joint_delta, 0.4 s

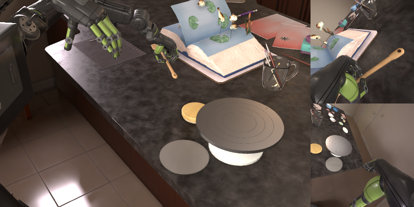R joints 141 20 -87 104 -75 95 -95, 358 -2 414, 0 0 -100, 100 0 0, 96, tips 15 -12 123, 21 106 124, 4 106 125, -13 107 122, -28 104 102. L joints 45 91 -62 84 78 -38 24, 431 625 41, -1 0 -100, -92 -39 1, 0, tips 18 -36 105, 19 -56 108, 7 -45 63, -11 -43 56, -22 -42 51. Torso joints 475. Camera 644 -732 794, -16 81 -57, 98 18 -1

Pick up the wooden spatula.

R500500500499500500500500 L492530489547696535196500t503479486i505521484m500500500r500500500l500500500
